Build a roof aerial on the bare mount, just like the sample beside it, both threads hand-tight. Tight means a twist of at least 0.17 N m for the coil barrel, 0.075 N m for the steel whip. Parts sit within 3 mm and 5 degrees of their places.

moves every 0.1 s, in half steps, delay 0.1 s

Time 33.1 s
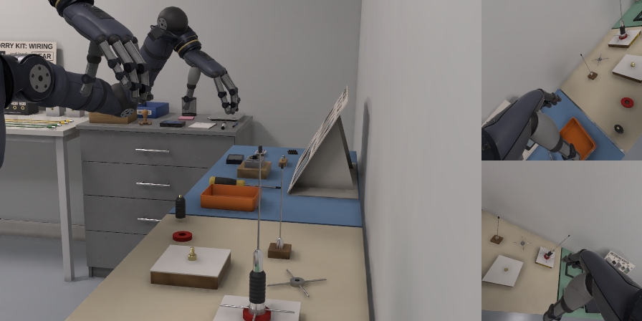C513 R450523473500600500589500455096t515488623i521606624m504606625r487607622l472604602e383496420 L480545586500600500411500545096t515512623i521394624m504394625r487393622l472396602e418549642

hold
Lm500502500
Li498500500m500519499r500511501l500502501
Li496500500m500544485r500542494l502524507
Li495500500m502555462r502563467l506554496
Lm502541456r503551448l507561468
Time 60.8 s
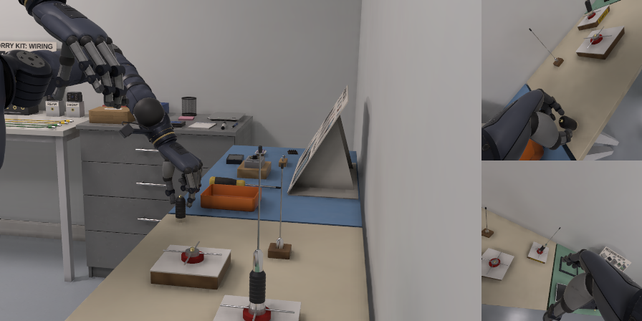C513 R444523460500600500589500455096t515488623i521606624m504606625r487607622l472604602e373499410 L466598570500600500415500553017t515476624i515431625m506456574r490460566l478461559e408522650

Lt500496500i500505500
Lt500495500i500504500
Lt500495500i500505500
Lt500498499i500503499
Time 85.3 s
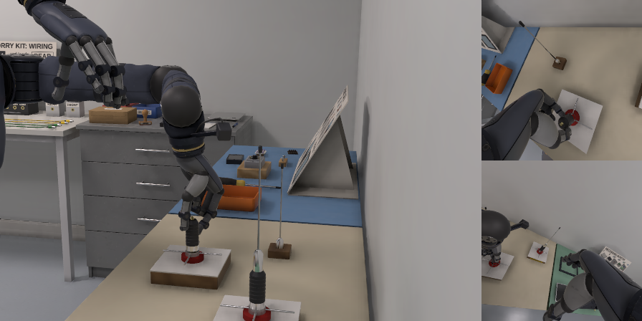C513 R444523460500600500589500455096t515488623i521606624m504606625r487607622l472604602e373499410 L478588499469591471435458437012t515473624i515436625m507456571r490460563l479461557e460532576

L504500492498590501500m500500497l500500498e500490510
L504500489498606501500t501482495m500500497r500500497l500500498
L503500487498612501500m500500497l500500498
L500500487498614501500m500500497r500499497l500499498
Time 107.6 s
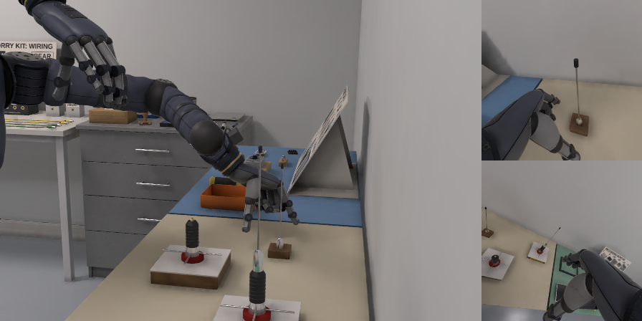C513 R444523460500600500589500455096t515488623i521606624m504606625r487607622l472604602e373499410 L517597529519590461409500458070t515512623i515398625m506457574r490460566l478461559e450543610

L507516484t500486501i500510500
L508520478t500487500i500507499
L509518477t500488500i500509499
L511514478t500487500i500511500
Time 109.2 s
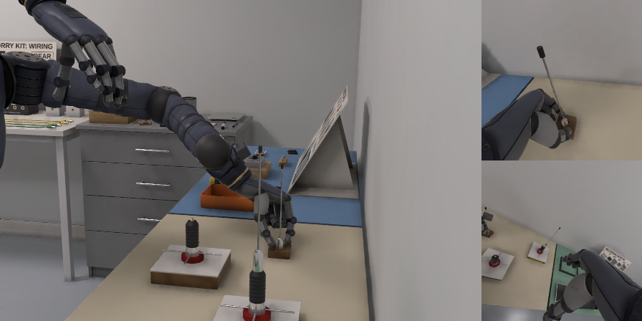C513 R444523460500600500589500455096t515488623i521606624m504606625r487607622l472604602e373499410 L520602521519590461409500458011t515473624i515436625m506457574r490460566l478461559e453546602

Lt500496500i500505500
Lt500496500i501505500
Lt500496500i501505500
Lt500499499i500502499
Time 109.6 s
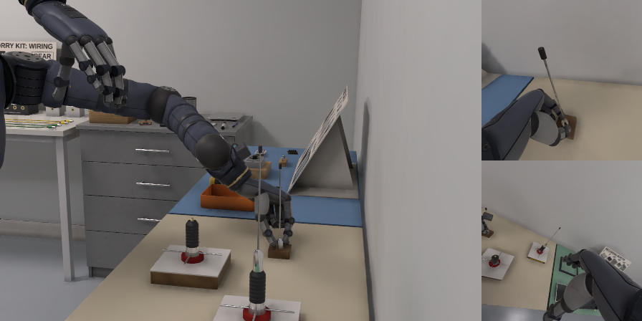C513 R444523460500600500589500455096t515488623i521606624m504606625r487607622l472604602e373499410 L520602521519590461409500458005t515469624i516441626m506457574r490460566l478461559e453546602

Lt500493498i501508497m500500499r500500499l501500499
Lt501486495i502514494m500500497r500500497l501500497
Lt502483495i503516494
Lm500500497r500500497
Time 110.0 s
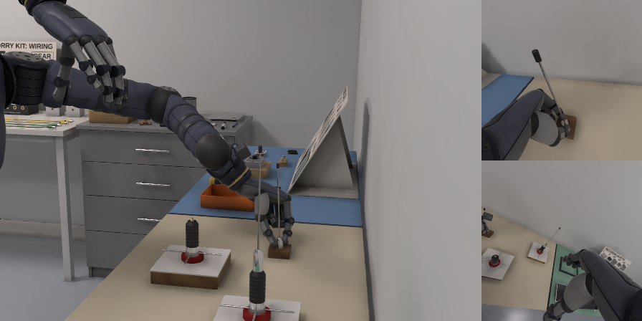C513 R444523460500600500589500455096t515488623i521606624m504606625r487607622l472604602e373499410 L520602521519590461409500458003t514468624i516443625m506456572r490460564l479461558e453546602

L500496500m500500497r500500497l501500498
L500484500m500500497l501500498
L500470500m500500497r500500497l500500498
L496452498m500500497r500500497l500500498e502476506
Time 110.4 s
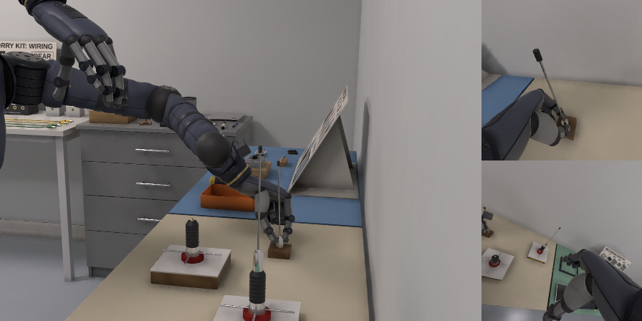C513 R444523460500600500589500455096t515488623i521606624m504606625r487607622l472604602e373499410 L520600521519590461409500458002t515467624i517443625m506456569r490460561l479461555e453546602

L491438495500498500500e504470505
L469434484500492500500t503484495m500500497r500499498l500499498
L447438471500486500500
L430448459500482500500
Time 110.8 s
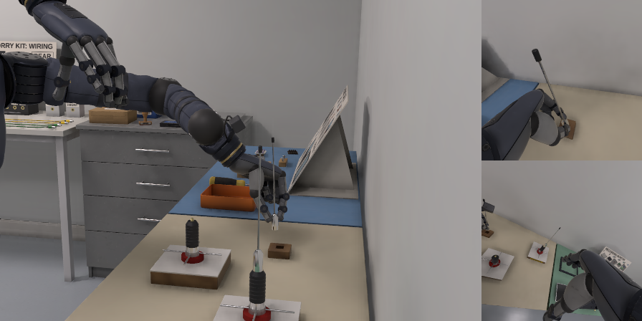C513 R444523460500600500589500455096t515488623i521606624m504606625r487607622l472604602e373499410 L516587519520590461411500454002t515467624i517443625m507456565r490460558l479460553e454541602

L419460456500480500500m500499498r500499499l500499499
L414468452500478500500e518492446
L415468451500476500500
L416470452501478502500t503485495r499499499l500499499
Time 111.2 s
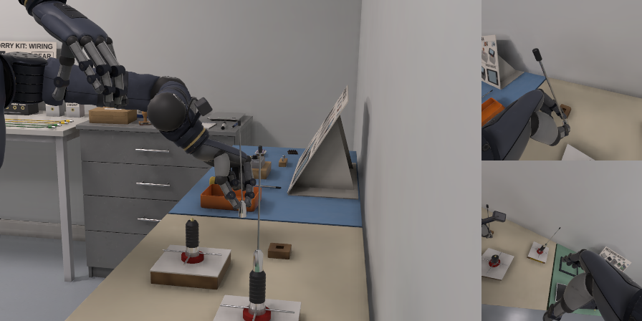C513 R444523460500600500589500455096t515488623i521606624m504606625r487607622l472604602e373499410 L499579510527590464419501441003t515467624i517443625m507455563r490459557l478459552e457539594

L419474456500478503500
L430480459498480501500e509500430
L442490468500484500500e507488440
L458500478501490502500e504480455
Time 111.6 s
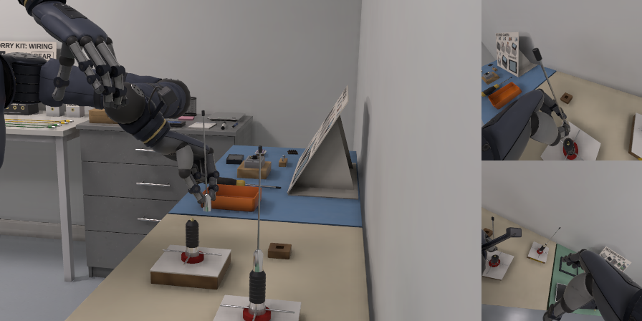C513 R444524460500600500589500455096t515488623i521606624m504606625r487607622l472604602e373499410 L483574502531589468429500429003t515467624i517443625m507455563r490458556l478458551e459539579

L472506485501494502500e503480472
L486506493e501488486
Le501494494
L500500500
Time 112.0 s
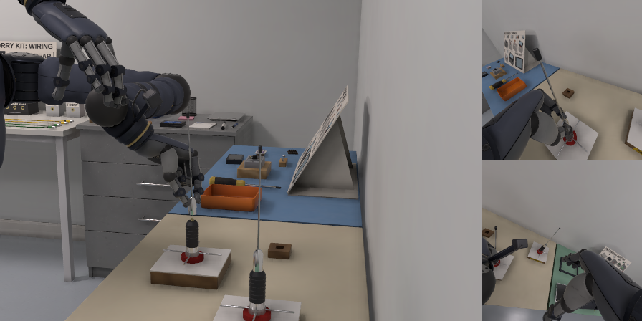C513 R444523460500600500589500455096t515488623i521606624m504606625r487607622l472604602e373499410 L478575499532590470432500427003t515467624i517443625m507455563r490458556l478458551e460536572

Lt504484495r500499499
hold
hold
L500502500500500503500
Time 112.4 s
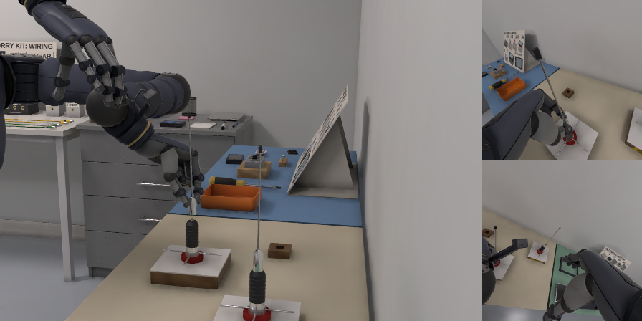C513 R444523460500600500589500455096t515488623i521606624m504606625r487607622l472604602e373499410 L478574499532590470432500427003t516467624i517443625m507455563r490457556l478458551e460535572

L499506498499500506500
L499506498
L500506500
L500504500
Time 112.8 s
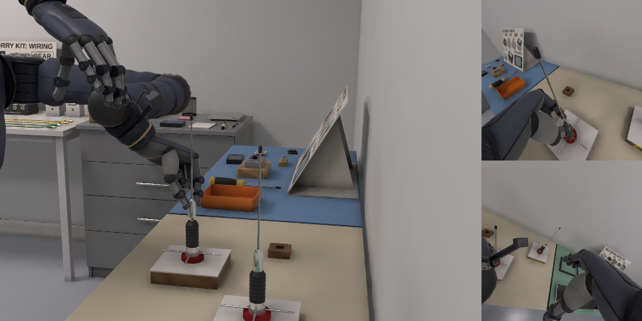C513 R444523460500600500589500455096t515488623i521606624m504606625r487607622l472604602e373499410 L478576499530591470432498427003t516467624i517443625m507455563r490457555l478458551e460536572

L500504500
hold
L498502501500502500500
L498502501500516500500
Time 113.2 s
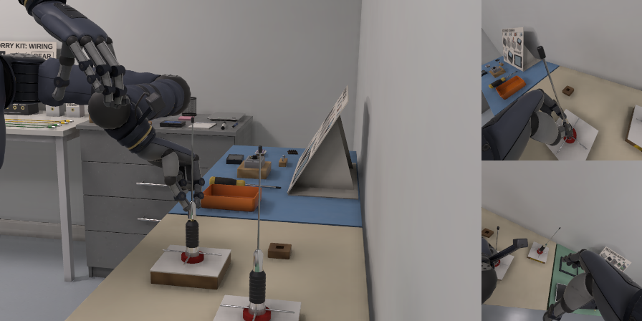C513 R444523460500600500589500455096t515488623i521606624m504606625r487607622l472604602e373499410 L478576499530591470432498427003t516467624i517443625m507455563r490457555l478458551e460537572

L501500502500534500500
L504498502500558500500e496482573
L506498501500578500500
L506498501500588500500
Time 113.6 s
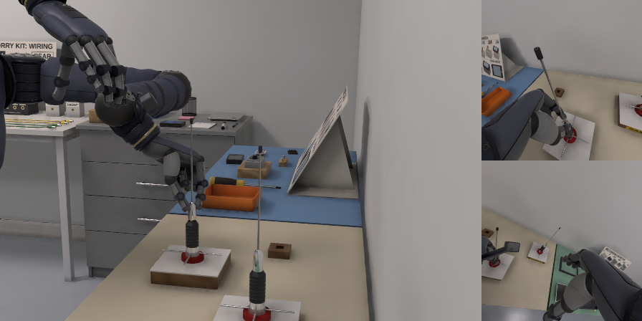C513 R444523460500600500589500455096t515488623i521606624m504606625r487607622l472604602e373499410 L478577499518591463412498452003t516466624i517442625m507455563r490457555l478458551e460535581

L507498499500588500500
L506500498500588500500e472492585
L505500496498588501500
L503500495497582500500e481488547
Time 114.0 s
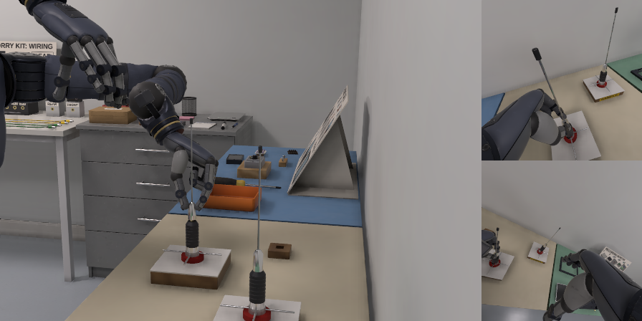C513 R444523460500600500589500455096t515488623i521606624m504606625r487607622l472604602e373499410 L478577499492591460401498516003t517466624i517442625m507455563r490457555l478458551e455533602

L501500494497574500500e491484523
L501500494500570500500
L502500493500568500500
L502500493500568500500
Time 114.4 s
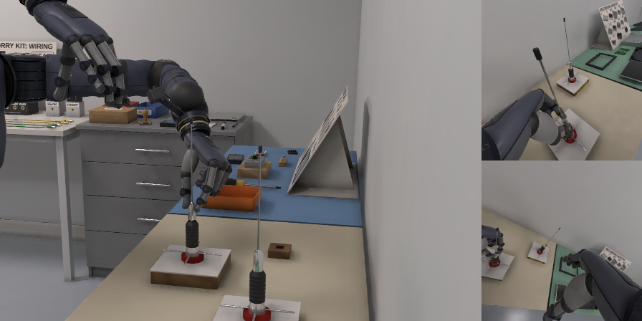C513 R444523460500600500589500455096t515488623i521606624m504606625r487607622l472604602e373499410 L479577498472591470424498566003t517466624i516442625m507455563r490457555l478458551e453530607

L501500492500574500500
L498500491497582500500
L498500491497586500500t501485495
L495500491500588500500
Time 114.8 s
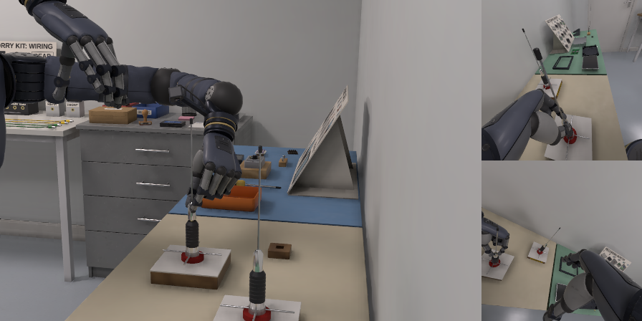C513 R444523460500600500589500455096t515488623i521606624m504606625r487607622l472604602e373499410 L479577498460591489471499596003t517466624i516442625m507455563r490457555l478458551e456535599

L494500489502590499500
L492500491502588499500
L492498494500576500500
L493498495501560502500
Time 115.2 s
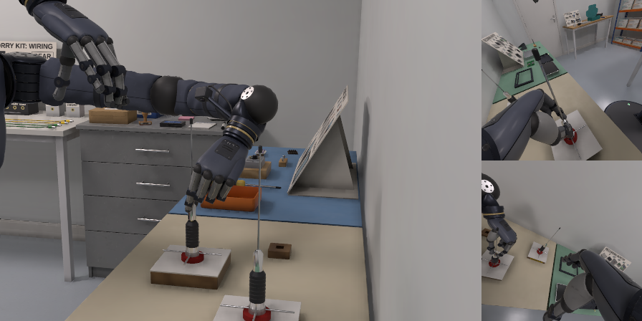C513 R444523460500600500589500455096t515488623i521606624m504606625r487607622l472604602e373499410 L478577497461591515534499594003t516467624i517443625m507455563r490457555l478458551e460537576

L495494497503536500500
L496490498503514497500
L497490500
hold
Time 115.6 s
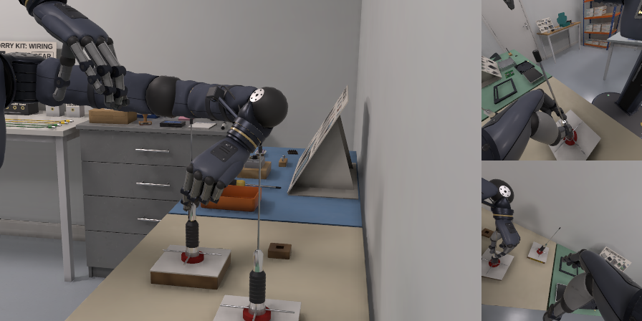C513 R444524460500600500589500455096t515488623i521606624m504606625r487607622l472604602e373499410 L478576497465591523554499584003t516468624i517444625m507455563r490457555l478458551e459536564

Lt502481494i502515495
Lt501487496i501507498
Lt499489496i501507497r500500501
Lt498488495i501509496
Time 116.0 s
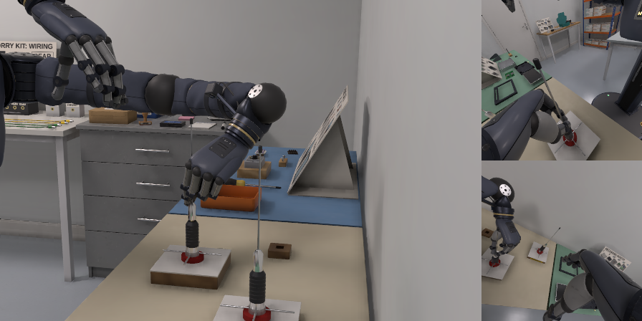C513 R443523460500600500589500455096t515488623i521606624m504606625r487607622l472604602e373499410 L478575497466591523554499584000t519462623i518450624m507455563r490457555l478458551e460536564

Lt497487495i501510496
L503504500502494499500
L503504500502488499500t498488496i502511495r500500499
L504504502500480500500e504498530
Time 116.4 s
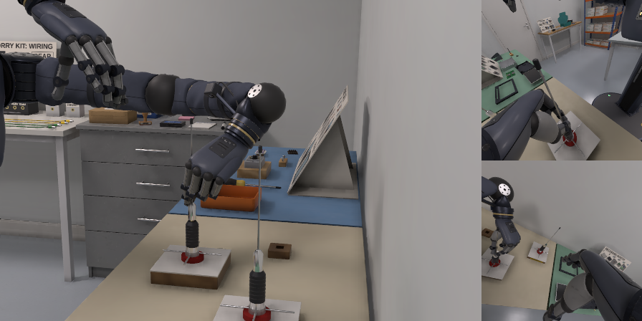C513 R443523460500600500589500455096t515488623i521606624m504606625r487607622l472604602e373499410 L477575497465591522552499585000t519461623i517450624m507455563r490457556l478458551e460536564

L505504503500472500500
L505504503502462499500
L505502503502456499500
L507502505500452500500
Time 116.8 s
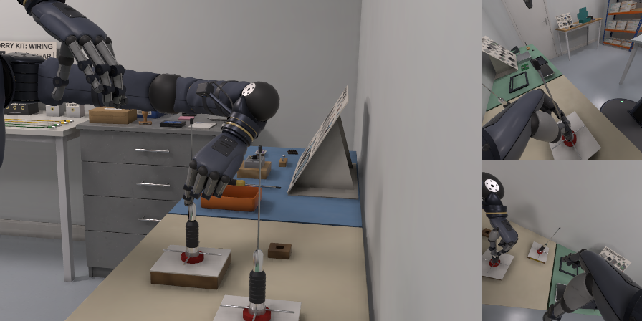C513 R443523460500600500589500455096t515488623i521606624m504606625r487607622l472604602e373499410 L477575497461591514532499595000t519460623i517451623m507455563r490457556l478458551e460536573

L507502505500450500500
L507500505502450499500
L506500508502450499500t498489496i502511496e488492564
L506502508500450500500i502510496e486488564
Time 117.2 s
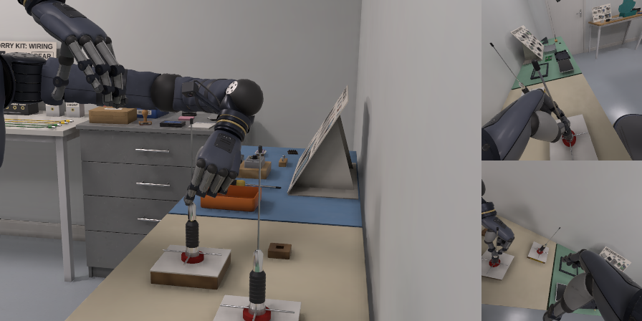C513 R443523460500600500589500455096t515488623i521606624m504606625r487607622l472604602e373499410 L477575497458591499497499600000t519459623i517451623m507455563r490457556l478458551e459537587

L506502508500450500500t496502501i499497501m500501511r500502510l501503509e486486556
L504502507500450500500t497495498i500503498m500501509r500502508l501503507
L504500507500452500500t497503501i499496501m500500509r500502508l501502507
L505500506500460500500t498497499i500503499m500500502r500500502l500500502
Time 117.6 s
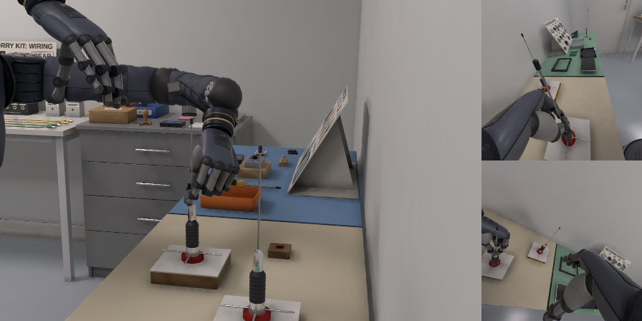C513 R443523460500600500589500455096t515488623i521606624m504606625r487607622l472604602e373499410 L478574497461591484462499592000t518459623i517450624m507456572r490459563l479461557e456534599

L504500505500466500500t499491497i502509497m500500498r500500498l500499498
L503500503502474499500t500486494i503513494l501500497
L504502505502482499500t500487495i502512495m500500497r500500497l501499497
L504500505500488500500m500500497r500500497l501499498
